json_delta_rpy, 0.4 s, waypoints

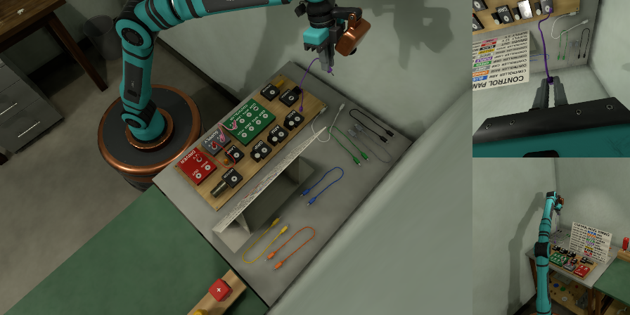R 690 509 387, 34 7 -94, -24 97 -2, 11. Camera 1059 23 1019, -39 18 -90, 55 84 -7

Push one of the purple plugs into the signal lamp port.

{"arm": {"position": {"x": -87.3, "y": -36.6, "z": 5.0}, "rotation": {"roll": -3.5, "pitch": 16.3, "yaw": 10.1}, "grip": 0.00}}
